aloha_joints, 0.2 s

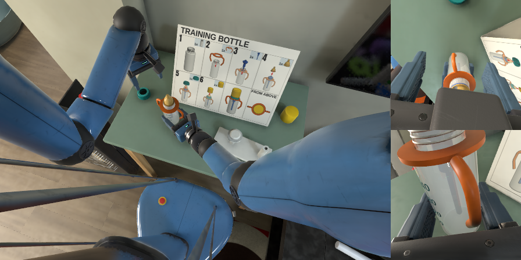R joints -42 2 40 151 -39 19, 366 137 44, 49 85 -21, 87 -50 0, 57. L joints -1 -7 115 -2 -107 55, 397 220 188, 2 2 -100, 81 -59 1, 79. Torso joints 845. Base. Camera 11 -91 764, 40 15 -90, 33 -94 0
[-0.025, -0.117, 2.011, -0.029, -1.869, 0.955, 0.84, -0.735, 0.033, 0.704, 2.638, -0.682, 0.338, 0.61, 0.845, 0.000, 0.000, 0.000]

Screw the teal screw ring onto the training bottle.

[0.008, -0.109, 1.970, -0.030, -1.839, 1.071, 0.84, -0.735, 0.034, 0.703, 2.638, -0.682, 0.338, 0.50, 0.845, 0.000, 0.000, 0.000]
